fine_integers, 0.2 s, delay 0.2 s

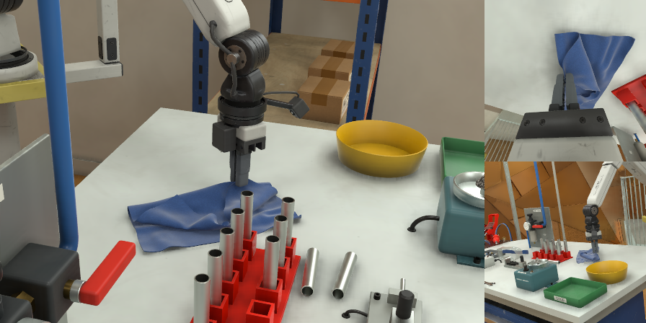R 503 257 940, 1 0 -100, 100 10 1, 3. Camera 1230 -190 1374, -77 48 -43, 51 86 4
50345,25684,94022,21086,23225,84,278

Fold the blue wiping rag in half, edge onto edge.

50254,25637,93745,21245,23138,46,516
